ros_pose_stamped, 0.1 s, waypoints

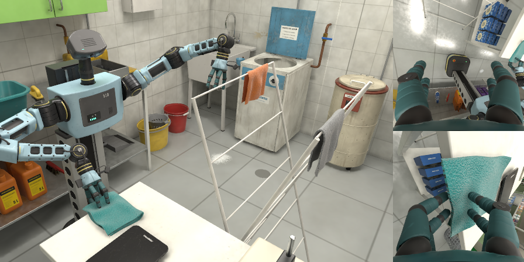R 446 -266 863, 66 -9 -75, 74 -11 67, 32, tips 19 -24 131, 19 25 131, -19 25 131, -19 -24 131. L 468 450 1155, 3 -33 -94, 22 -92 33, 112, tips 19 66 131, 19 -66 131, -19 -66 131, -19 66 131. Camera 1311 -775 1701, -54 69 -48, 78 62 2
right_pose: {position: {x: 0.4456, y: -0.2659, z: 0.8627}, orientation: {x: 0.707, y: 0.611, z: 0.235, w: 0.269}}
right_gripper: {position: 0.0323}
right_thumb: {thumb_x: 0.0186, thumb_y: -0.0238, thumb_z: 0.1307}
right_index: {index_x: 0.0186, index_y: 0.0247, index_z: 0.1307}
right_middle: {middle_x: -0.0186, middle_y: 0.0251, middle_z: 0.1305}
right_ring: {ring_x: -0.0186, ring_y: -0.0241, ring_z: 0.1306}
left_pose: {position: {x: 0.4678, y: 0.4496, z: 1.1548}, orientation: {x: 0.979, y: 0.112, z: -0.005, w: 0.169}}
left_gripper: {position: 0.1117}
left_thumb: {thumb_x: 0.0186, thumb_y: 0.0661, thumb_z: 0.1310}
left_index: {index_x: 0.0186, index_y: -0.0661, index_z: 0.1310}
left_middle: {middle_x: -0.0186, middle_y: -0.0661, middle_z: 0.1310}
left_ring: {ring_x: -0.0186, ring_y: 0.0661, ring_z: 0.1310}

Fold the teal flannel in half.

right_pose: {position: {x: 0.4494, y: -0.2666, z: 0.8662}, orientation: {x: 0.707, y: 0.611, z: 0.235, w: 0.268}}
right_gripper: {position: 0.0233}
right_thumb: {thumb_x: 0.0187, thumb_y: -0.0198, thumb_z: 0.1307}
right_index: {index_x: 0.0186, index_y: 0.0197, index_z: 0.1308}
right_middle: {middle_x: -0.0186, middle_y: 0.0211, middle_z: 0.1305}
right_ring: {ring_x: -0.0186, ring_y: -0.0201, ring_z: 0.1306}
left_pose: {position: {x: 0.4676, y: 0.4495, z: 1.1550}, orientation: {x: 0.980, y: 0.109, z: -0.005, w: 0.163}}
